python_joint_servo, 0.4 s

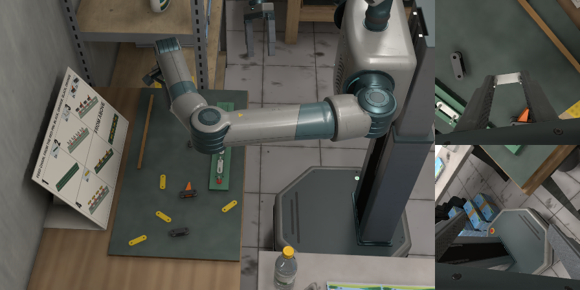R joints 46 83 -54 136 -65 60 -172, 359 -247 105, -8 68 -73, 51 -60 -61, 128. L joints 92 15 -93 86 92 -87 124, 637 10 93, 0 0 -100, 80 -61 0, 43. Torso joints 687. Base. Camera 399 1239 1496, 5 -61 -79, -100 -5 -3
right.servo_j([0.806, 1.452, -0.946, 2.368, -1.130, 1.040, -2.996])
right.gripper.move(0.128)
left.servo_j([1.608, 0.264, -1.625, 1.504, 1.605, -1.524, 2.160])
left.gripper.move(0.043)
torso.move(0.687)
base.move(0.000, 0.000, 0.000)

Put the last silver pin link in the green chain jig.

left.servo_j([1.610, 0.268, -1.609, 1.664, 1.605, -1.539, 1.979])
left.gripper.move(0.035)
